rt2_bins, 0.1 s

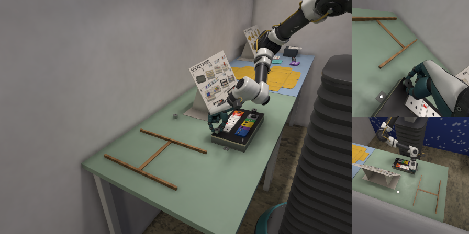R 196 -480 66, 0 0 -100, 27 -96 0, 7, tips 8 31 125, 22 62 126, 7 44 69, -10 41 63, -21 41 56. Base. Camera 962 -96 599, -69 -54 -48, -60 80 -4

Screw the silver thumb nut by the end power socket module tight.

0 128 128 128 128 128 128 255 129 128 128 128 128 128 128 128 128 128 128 128 128 128 128 128 128 128
